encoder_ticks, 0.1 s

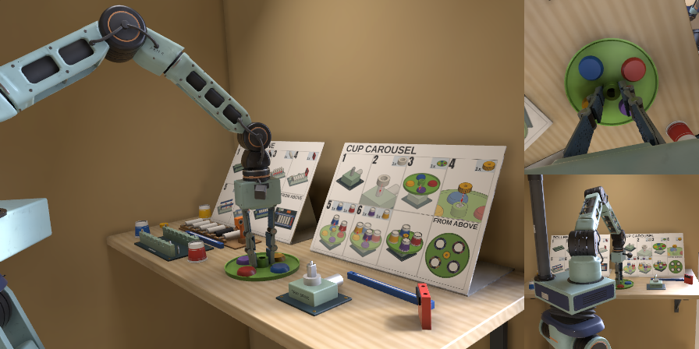R joints -42 57 -14 81 17 45 86, 516 311 830, -1 0 -100, -90 -43 1, 31. Torso joints 392. Base. Camera 616 -730 1171, -8 99 -14, 100 7 -7
1572,2691,1885,2974,2244,2557,3025,31,392,0,0,2048

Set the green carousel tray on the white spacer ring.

1571,2682,1883,2977,2242,2564,3026,22,392,0,0,2048
